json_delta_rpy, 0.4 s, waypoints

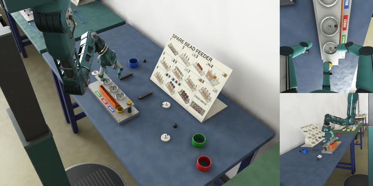R 343 181 120, 0 0 -100, -83 56 0, 67, tips 0 -50 153, 32 19 144, -33 19 145. Base. Camera -162 -868 1078, 40 61 -69, 82 -57 -1

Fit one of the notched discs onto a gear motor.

{"arm": {"position": {"x": 1.8, "y": 75.5, "z": -8.9}, "rotation": {"roll": 0.2, "pitch": -0.2, "yaw": 16.9}, "grip": 0.30, "thumb": {"thumb_x": 0.0, "thumb_y": 18.7, "thumb_z": -15.5}, "index": {"index_x": -6.4, "index_y": -3.4, "index_z": -7.3}, "middle": {"middle_x": 8.0, "middle_y": -3.9, "middle_z": -8.6}}}
